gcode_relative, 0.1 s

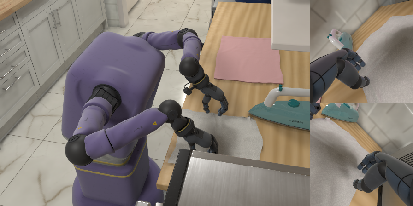R 556 -394 946, 0 1 -100, 100 4 0, 30, tips 17 18 105, 26 63 106, 7 63 106. L 565 -170 946, 0 1 -100, -100 -3 0, 30, tips 17 -17 106, 26 -63 106, 7 -63 106. Camera 656 -1144 1730, -25 76 -61, 96 27 -6

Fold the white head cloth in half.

T1 G91 G1 X6.0 Y0.0 Z0.6 A0.0 B0.0 C0.0 S29.7
T2 G91 G1 X5.7 Y0.4 Z0.2 A0.0 B0.0 C0.0 S30.0
